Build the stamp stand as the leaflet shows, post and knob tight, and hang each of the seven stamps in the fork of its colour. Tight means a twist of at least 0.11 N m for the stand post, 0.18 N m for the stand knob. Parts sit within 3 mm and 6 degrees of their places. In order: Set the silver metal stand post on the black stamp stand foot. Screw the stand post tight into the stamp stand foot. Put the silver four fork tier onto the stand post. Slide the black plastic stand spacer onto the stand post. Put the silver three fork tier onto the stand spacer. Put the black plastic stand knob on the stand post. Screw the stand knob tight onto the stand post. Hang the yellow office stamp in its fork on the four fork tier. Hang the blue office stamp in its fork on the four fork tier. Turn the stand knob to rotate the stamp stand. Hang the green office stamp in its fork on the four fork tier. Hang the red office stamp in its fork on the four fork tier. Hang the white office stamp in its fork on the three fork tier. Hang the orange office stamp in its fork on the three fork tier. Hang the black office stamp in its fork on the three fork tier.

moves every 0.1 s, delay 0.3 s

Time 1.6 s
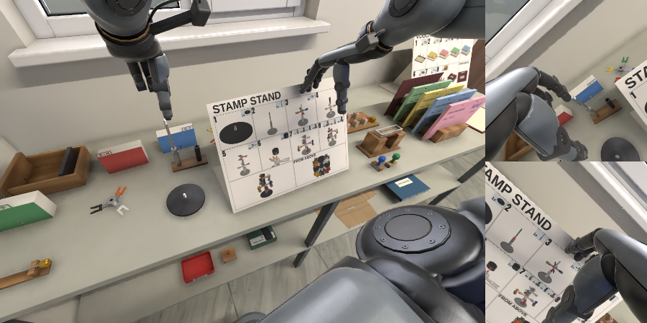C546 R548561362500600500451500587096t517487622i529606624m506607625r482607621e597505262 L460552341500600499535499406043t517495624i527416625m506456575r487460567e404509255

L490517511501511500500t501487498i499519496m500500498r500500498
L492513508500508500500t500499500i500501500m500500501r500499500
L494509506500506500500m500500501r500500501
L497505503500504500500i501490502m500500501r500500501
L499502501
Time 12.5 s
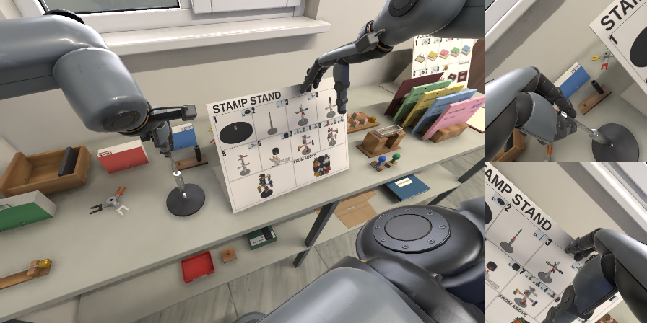C546 R548561362500600500451500587096t517487622i529606624m506607625r482607621e597505262 L457576333500600505524505403000t517463623i524446625m506455563r486457556e393518250

L500503499
L500503499
L500502500
L500502500
L500503500
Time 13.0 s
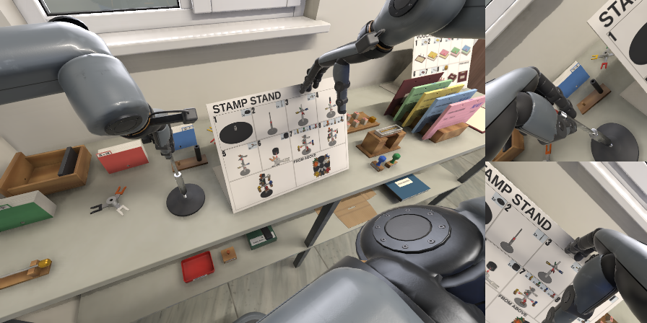C546 R548561362500600500451500587096t517487622i529606624m506607625r482607621e597505262 L457578333500600505524505403000t517463623i524446625m506455563r486457556e393519251

L500503499
L500502499
L500502500
L500502500
L500502500
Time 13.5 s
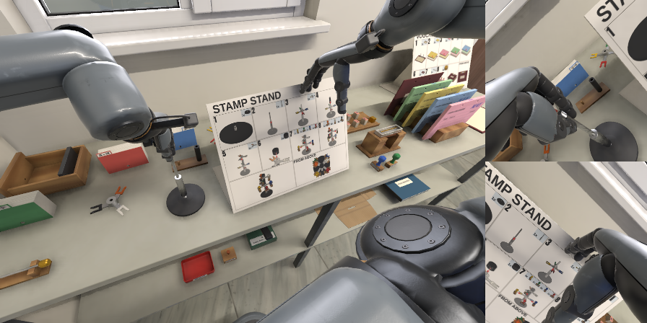C546 R548561362500600500451500587096t517487622i529606624m506607625r482607621e597505262 L457580333500600505524504403000t517463623i524446625m506455563r486457556e393520251

L500502500
L500502500
L500502500
L500503500
L499503500
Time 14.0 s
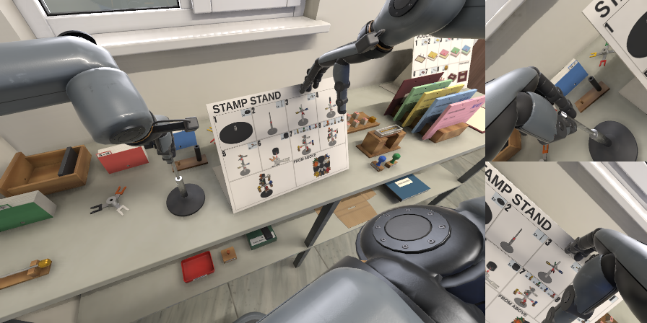C546 R548561362500600500451500587096t517487622i529606624m506607625r482607621e597505262 L456582333500600505524505403000t517463623i524446625m506455563r486457556e393520251

L499499500
hold
hold
hold
hold
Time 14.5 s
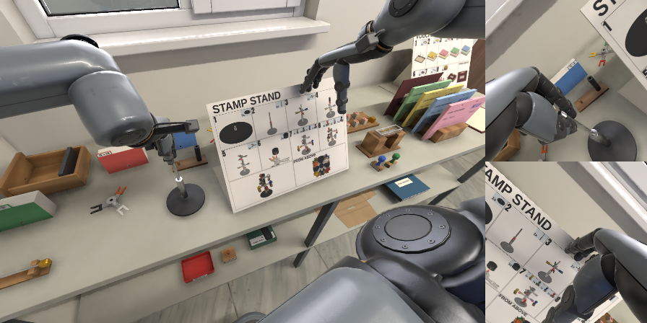C546 R548561362500600500451500587096t517487622i529606624m506607625r482607621e597505262 L457582333500600505524505403000t517463624i524446625m506455563r486457556e393521252

hold
Lt502485494i499516493
Lt502486495i499514494
Lt502487495
Lt502488496i499513495
Li499512495
Lt502489496
hold
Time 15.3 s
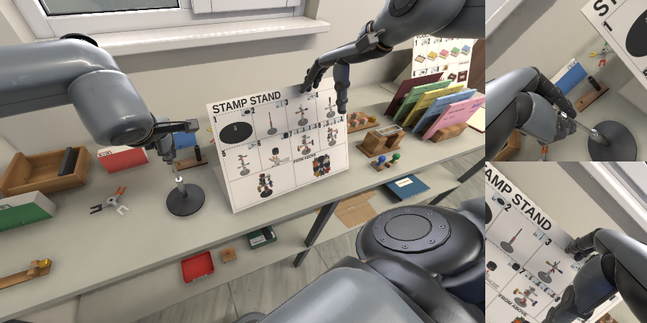C546 R548561362500600500451500587096t517487622i529606624m506607625r482607621e597505262 L457582333500600505524505403000t516463623i524446625m506455563r486457556e393521251

hold
Lt502489497
hold
Li499511496
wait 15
Lt502492498i500508497
Lt501498499i500502499
Lt500501500i500499500
Lt500501500i500499500
Lt500502500i500498500
L500500500
hold
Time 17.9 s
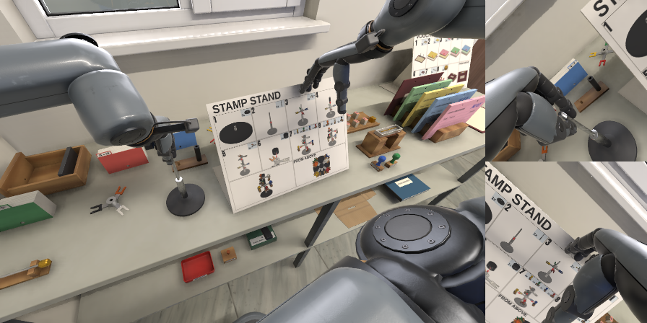C546 R548561362500600500451500587096t517487622i529606624m506607625r482607621e597505262 L457582333500600505524505403000t515465624i524445625m506455563r486457556e393521251

hold
Lt501498500i500499500m500501505r500502504
Lm500500506r500503506
Lm500500506r500502507
Lm500500506r500501506
Lt501499500m500501504
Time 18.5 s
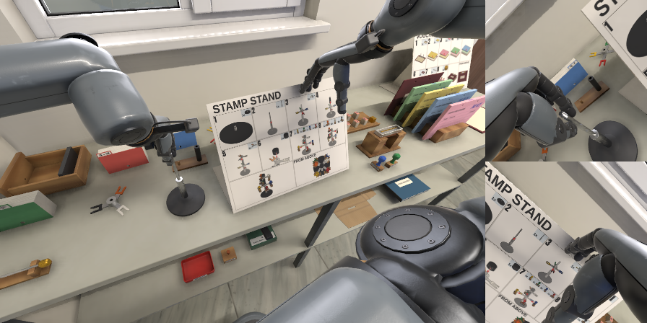C546 R548561362500600500451500587096t517487622i529606624m506607625r482607621e597505262 L456582333500600505524505403000t515466624i524443625m506455564r486457557e393521251

hold
hold
Lt501498500
hold
hold
L500501500t501498499
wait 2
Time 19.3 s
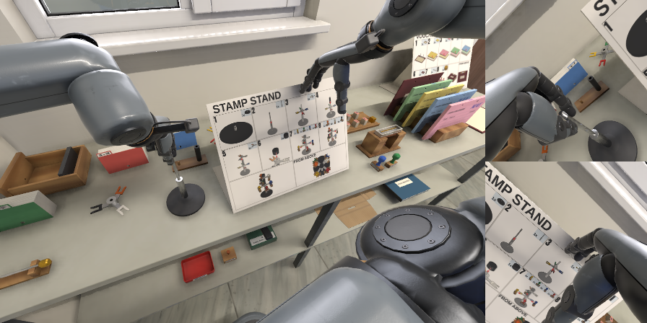C546 R548561362500600500451500587096t517487622i529606624m506607625r482607621e597505262 L457582333500600505524505403000t516465624i524443625m506456573r487460565e393521252

hold
L500500501500497500500
L500500501500486499500
L501500501500475499500
L501500501500470499500
L500500501500469499500
